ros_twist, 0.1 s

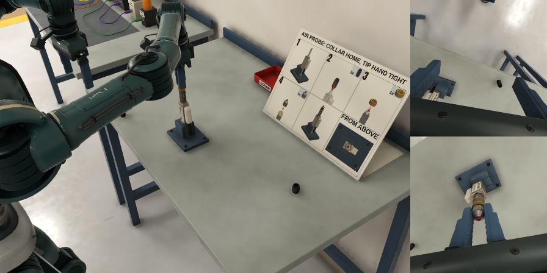R 578 -1 210, 0 0 -100, 39 92 0, 18. L 330 124 290, 0 0 -100, 0 100 0, 110. Base. Camera -33 -880 850, 48 62 -62, 75 -66 -7

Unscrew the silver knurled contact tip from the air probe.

right_twist: {linear: {x: 0.000, y: 0.000, z: 0.000}, angular: {x: 0.00, y: 0.00, z: 2.08}}
right_gripper: {position: 0.000}
left_twist: {linear: {x: 0.000, y: 0.000, z: 0.000}, angular: {x: 0.00, y: 0.00, z: 0.00}}
left_gripper: {position: 0.110}
cmd_vel: {linear: {x: 0.000, y: 0.000}, angular: {z: 0.00}}
